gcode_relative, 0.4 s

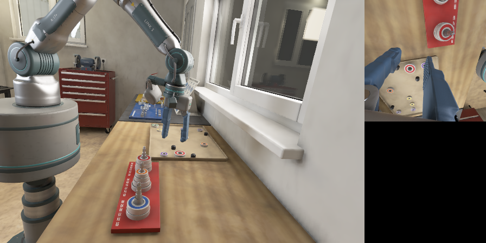R 420 -416 922, -7 8 -99, -67 73 11, 54. Base. Camera 116 -991 1156, 51 81 -27, 86 -51 9

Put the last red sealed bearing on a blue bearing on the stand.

G91 G1 X26.6 Y21.1 Z-14.0 A-0.3 B-0.1 C16.7 S53.7
